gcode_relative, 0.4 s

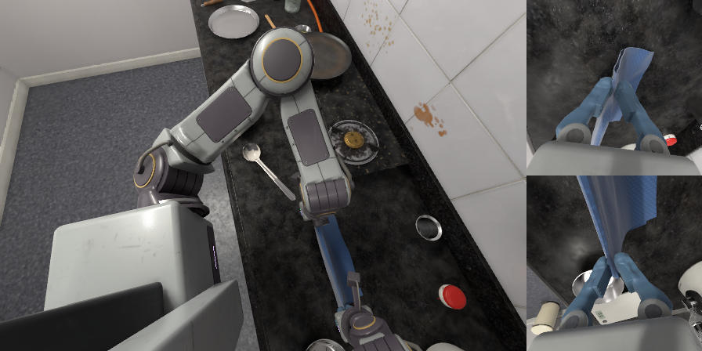R 339 -118 158, 12 0 -99, 99 2 12, 2. L 335 131 160, 12 1 -99, 99 1 12, 2. Base. Camera 173 54 739, 8 35 -93, 97 -23 0

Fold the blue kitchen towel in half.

T1 G91 G1 X-53.7 Y-0.2 Z-57.8 A0.1 B-2.5 C-0.1 S0.0
T2 G91 G1 X-53.2 Y-0.7 Z-57.3 A-0.2 B-2.4 C-0.1 S2.2
